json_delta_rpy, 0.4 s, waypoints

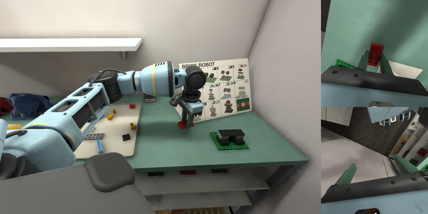R 271 -310 326, 0 0 -100, 0 100 0, 110. L 554 297 60, -2 0 -100, 36 93 0, 31. Base. Head 48 34. Camera 194 66 422, 55 62 -56, 75 -66 0

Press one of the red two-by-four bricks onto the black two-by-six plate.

{"right": {"position": {"x": -0.5, "y": -0.4, "z": 0.3}, "rotation": {"roll": 0.1, "pitch": 0.0, "yaw": 0.0}}, "left": {"position": {"x": 77.3, "y": -117.2, "z": 24.9}, "rotation": {"roll": -0.3, "pitch": -0.5, "yaw": -15.7}, "grip": 0.00}, "base": {"forward": 0.1, "left": -0.2, "turn_left": 0.0}}
